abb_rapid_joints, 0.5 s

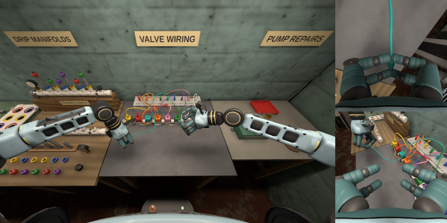R joints 59 66 -78 120 107 -25 51, 453 -61 220, 29 84 -47, 94 -34 -4, 39, tips 19 -27 112, 19 28 112, -19 27 112, -19 -27 112. L joints 66 63 -83 114 88 -75 83, 392 199 114, -12 -23 -97, -82 -53 22, 0, tips 19 7 107, 19 -7 107, -19 -4 109, -19 4 109. Torso joints 752. Base. Head 0 49. Camera 132 0 650, 66 0 -75, 0 -100 0
T_ROB_R: MoveAbsJ [59.4,65.6,-78.5,120.1,107.3,-25.1,51.1], vmax, fine, tool0;
T_ROB_R: g_MoveTo 38.7;
T_ROB_R: Set_thumb [18.6,-27.4,111.7];
T_ROB_R: Set_index [18.6,27.5,112.0];
T_ROB_R: Set_middle [-18.6,27.3,111.8];
T_ROB_R: Set_ring [-18.6,-27.4,111.8];
T_ROB_L: MoveAbsJ [65.8,62.7,-82.9,113.9,87.8,-75.3,82.5], vmax, fine, tool0;
T_ROB_L: g_MoveTo 0.0;
T_ROB_L: Set_thumb [18.5,6.5,107.3];
T_ROB_L: Set_index [18.6,-7.0,107.5];
T_ROB_L: Set_middle [-18.6,-4.4,108.8];
T_ROB_L: Set_ring [-18.6,4.2,109.0];
Set_torso [752.5];
Set_base [0.0,0.0,0.0];
Set_head [-0.1,48.7];

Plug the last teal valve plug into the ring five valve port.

T_ROB_R: MoveAbsJ [40.4,56.9,-63.0,114.3,130.3,-23.5,18.2], vmax, fine, tool0;
T_ROB_R: g_MoveTo 38.3;
T_ROB_R: Set_thumb [18.5,-27.6,111.8];
T_ROB_R: Set_index [18.6,27.1,112.3];
T_ROB_R: Set_middle [-18.6,27.5,112.3];
T_ROB_R: Set_ring [-18.6,-27.7,111.9];
T_ROB_L: MoveAbsJ [64.4,66.5,-78.4,112.6,102.8,-64.0,57.8], vmax, fine, tool0;
T_ROB_L: Set_thumb [18.5,-8.5,92.8];
T_ROB_L: Set_index [18.6,13.9,84.0];
T_ROB_L: Set_middle [-18.6,18.5,81.4];
T_ROB_L: Set_ring [-18.6,-18.7,81.1];
Set_base [0.0,0.1,0.0];
